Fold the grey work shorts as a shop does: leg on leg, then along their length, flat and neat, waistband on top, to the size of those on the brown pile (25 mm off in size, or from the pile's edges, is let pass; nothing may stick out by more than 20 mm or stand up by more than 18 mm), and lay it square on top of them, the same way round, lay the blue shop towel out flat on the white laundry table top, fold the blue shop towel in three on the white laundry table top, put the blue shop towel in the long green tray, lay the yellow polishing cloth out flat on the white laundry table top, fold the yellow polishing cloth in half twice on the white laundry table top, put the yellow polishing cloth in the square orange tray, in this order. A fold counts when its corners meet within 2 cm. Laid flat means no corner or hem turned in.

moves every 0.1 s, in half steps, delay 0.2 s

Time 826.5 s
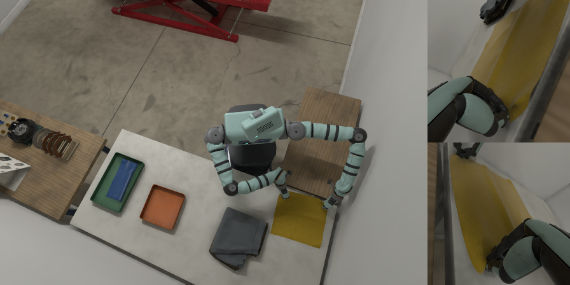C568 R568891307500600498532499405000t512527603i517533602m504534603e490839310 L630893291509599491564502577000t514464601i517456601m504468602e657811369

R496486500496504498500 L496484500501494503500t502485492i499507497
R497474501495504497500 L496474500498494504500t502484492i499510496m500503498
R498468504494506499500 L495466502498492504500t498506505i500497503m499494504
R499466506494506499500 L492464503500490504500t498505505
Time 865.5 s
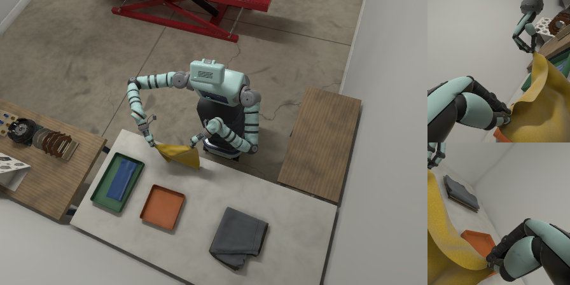C568 R374835379511592463530462413000t511531602i517534602m504534603e339820481 L435838376457585468569553549000t512466605i519462604m505461606e523862377

R538464527498504499500 L540450494503506495500
R541462529498504499500 L538450494503506497500
R541462531498502499500 L538450496503508497500
R541462531498502499500 L539448498501508496500
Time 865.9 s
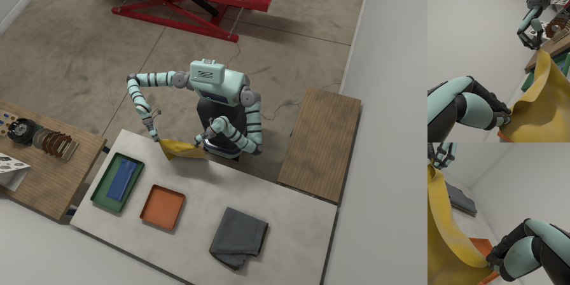C568 R382828384511591461526460412000t511531602i517534602m504534603e340815483 L443828374459587472574550546000t512466605i519462604m505460606e529852372

R546458531498504499500 L539446498501506496500
R544462528498504499500 L535452501503506497500
R535472522 L528466503503504497500
R522484515 L518480504501502498500
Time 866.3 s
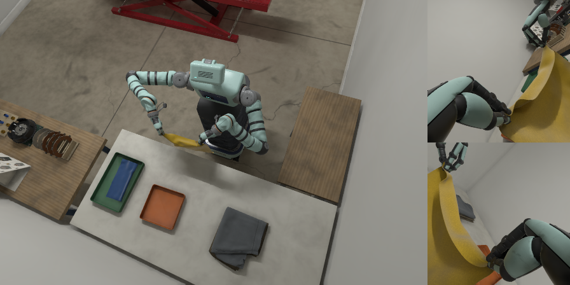C568 R392819390510591459524458413000t511531602i517534602m504534603e340810485 L451817373460588476577547543000t512466605i519462604m505460606e536841370

R510492506500500500500 L507488502
R502496501
hold
hold
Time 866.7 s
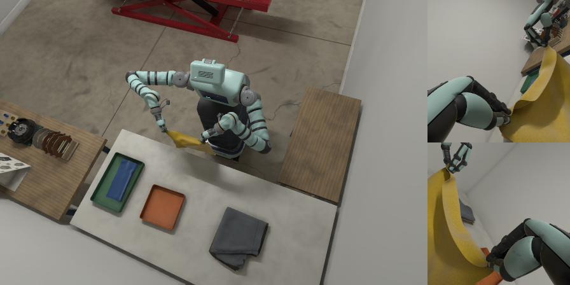C568 R396817393510590459523457412000t511531602i517534602m504534603e341808484 L454814373460589477579546542000t512466605i519462604m505460606e539836369

hold
hold
hold
hold
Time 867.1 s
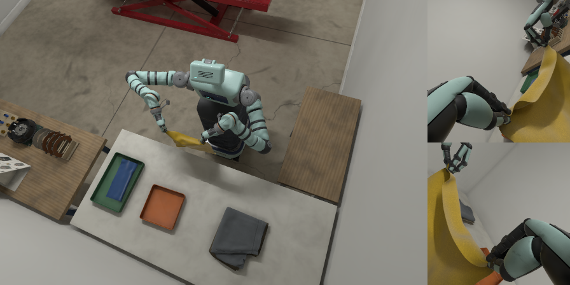C568 R396817393510590459523457413000t511531602i517534602m504534603e341808484 L454814373461589477579545542000t512466605i519462604m505460606e539836369

R502498508 L504498507501500498500
R504498515502500501500 L507496513503500495500
R506498521507500502500 L510496516502500493500
R506496523509498502500 L511498520504500493500
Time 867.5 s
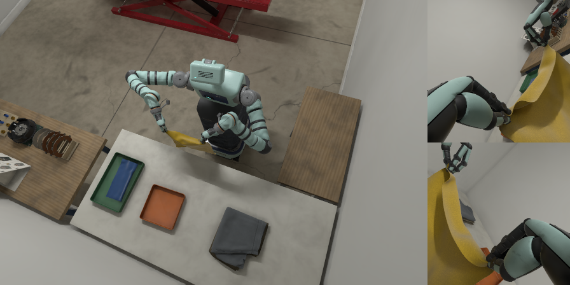C568 R396817393510591459523458412000t511531602i517534602m504534603e341808484 L455814374462590478579544542000t512466605i519462604m505460606e540836369

R506498523509498502500 L511500520506500490500e504482499
R506500521509498504500 L511500518506500490500
R503500518509498504500 L510502516506500490500
R504500515509498502500 L510502516506500490500
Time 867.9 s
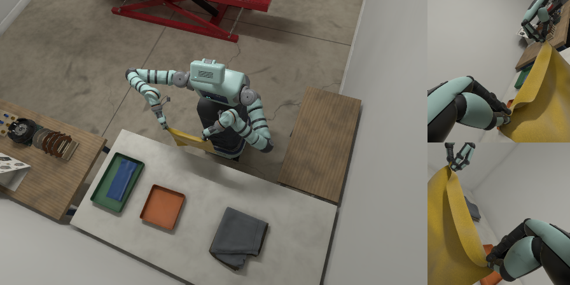C568 R397817398509593465525464410000t511531602i517534602m504534603e341805487 L457814378468593481582538544000t512466605i519462604m505460606e541830369

R504500515509498502500 L510502514504500491500
R504500515507498502500 L509502512504500491500
R503500512507498502500 L505504511504502493500
R503502510507498502500 L503506510505502495500
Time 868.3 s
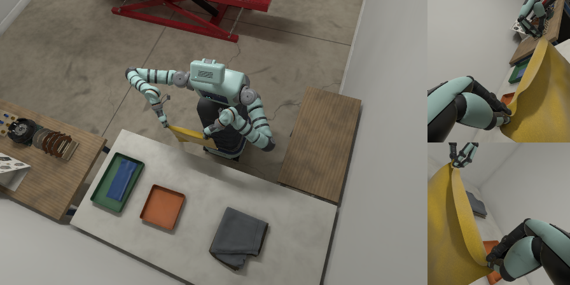C568 R398818402508595471527470408000t511532602i517534602m504534603e342804487 L459815381474595484584530545000t512466605i519462604m505460606e543825369

R502506508 L504510507503500495500
R504512509 L504514507
R504516509501498502500 L504518507
R502518508 L505522505502500499500
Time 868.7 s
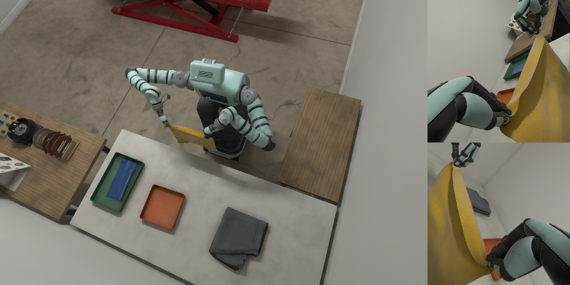C568 R398820403507596475528474408000t511532602i517534602m504534603e342804487 L460818382478597486585525545000t512465605i519461604m505460606e544824369

R502522506 L505524503501500498500e501528502
R502528506502498499500 L503528503
R503532503 L501532504
R503534503i497483489 L501536504
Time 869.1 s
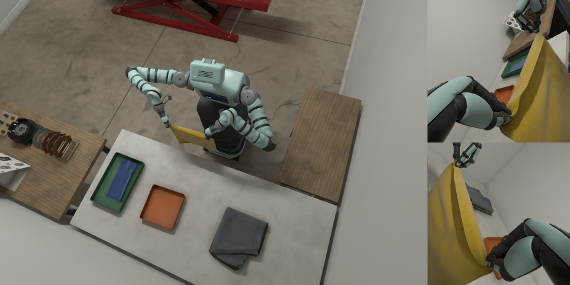C568 R398825405507597475529474408000t511532602i517534603m504534603e342804490 L460823383479597487586524545000t512465605i519461604m505460606e545828370

R501536504501498502500 L503536503501500498500
R499536504 L503534505
R499528504 L503526503e499532504
R502518506 L503518503
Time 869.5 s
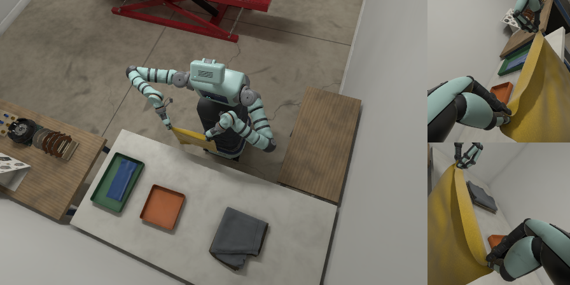C568 R398833405507597476531475408000t511532602i517534603m504534603e342806491 L460832384480597488586523545000t512465605i519461604m505460606e546834371

R503508503 L503508503
R502500501 L502500501
hold
hold
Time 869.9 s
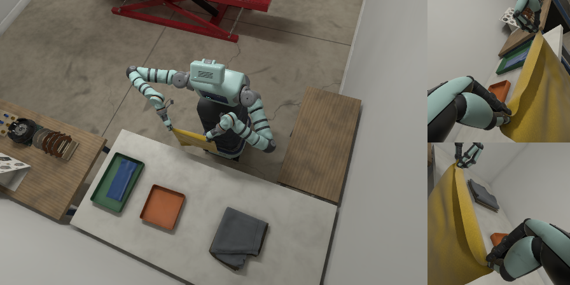C568 R398837405507597476531475408000t511532602i517534603m504534603e341807492 L461836384480597488586523545000t512465605i519461604m505460606e546839372

hold
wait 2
R498498492 L497498490499500498500
R495500481 L494500479
R492504469502500501500 L490506471501500498500
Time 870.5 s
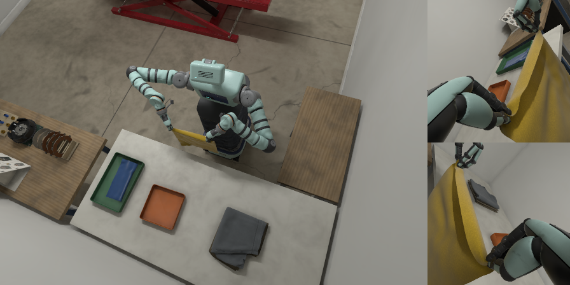C568 R398837405507597476531475408000t511532602i517534603m504534603e341807492 L460836383481597488586523545000t512465605i519461604m505460606e546839372

R490508461 L489508466
R485510460502500501500 L486510462e482528503
R484512463502500501500 L485512460499498498500
R486512464 L486514462501498498500
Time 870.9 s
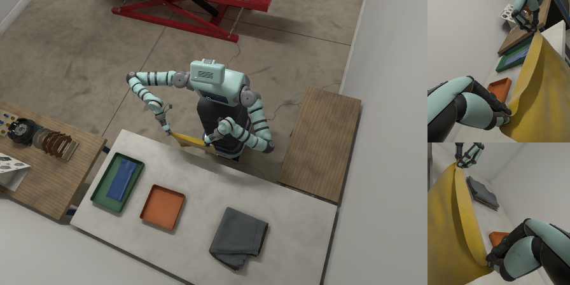C568 R396839397507597478531477408000t511532602i517534603m504534603e340812484 L458838376482598489587521545000t512465605i519461604m505460606e545842372

R486512464501500502500 L486514464501500498500
R486512464502500501500 L488514462499500498500e481526505
R486514464 L489516459
R488518464501500502500 L490520461499498498500
